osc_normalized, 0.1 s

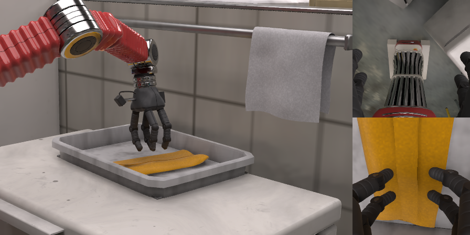R 403 -714 52, -19 -13 -97, 82 53 -23, 47, tips 18 -31 147, 18 32 147, -18 31 147, -18 -31 146. L 471 -22 183, 0 0 -100, 0 -100 0, 126, tips 18 74 147, 18 -74 147, -18 -74 147, -18 74 147. Camera -1071 -711 455, 97 -4 -22, -4 -100 2

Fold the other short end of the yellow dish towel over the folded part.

[-0.009, -0.006, 0.011, 0.066, -0.090, 0.000, 0.27, 0.000, 0.000, 0.000, 0.000, 0.000, 0.000, 0.000, 0.000, 0.000, 0.000, 0.000, 0.000, 0.000, 0.000, 0.000, 0.000, 0.000, 0.000, -1.00, 0.000, 0.000, 0.000, 0.000, 0.000, 0.000, 0.000, 0.000, 0.000, 0.000, 0.000, 0.000]
